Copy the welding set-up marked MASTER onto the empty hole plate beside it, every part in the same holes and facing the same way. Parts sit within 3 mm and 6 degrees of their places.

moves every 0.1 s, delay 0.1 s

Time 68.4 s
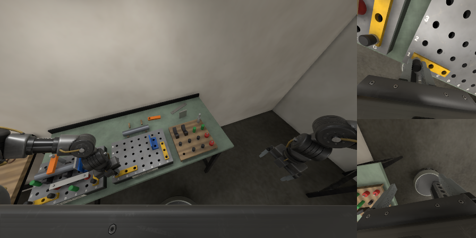C551 R614652294500600500541500409110e658555261 L412685297500600500582500557022e361580287 E500551

L500505500
L500505500
L500505500
L500504500
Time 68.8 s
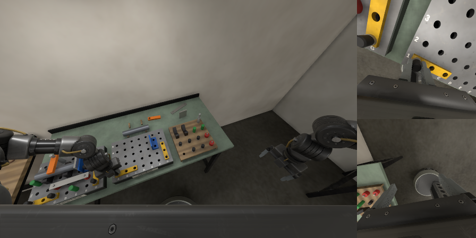C551 R614652294500600500541500409110e658555261 L412688297500600500582500557022e362582287 E500551

hold
hold
hold
L500500500
hold
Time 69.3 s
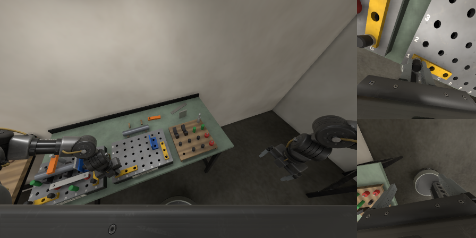C551 R614652294500600500541500409110e657555261 L412688297500600500582500557022e362582287 E500551

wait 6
L500499500500500500514
L500501500500500500510
L500502500
L500503499
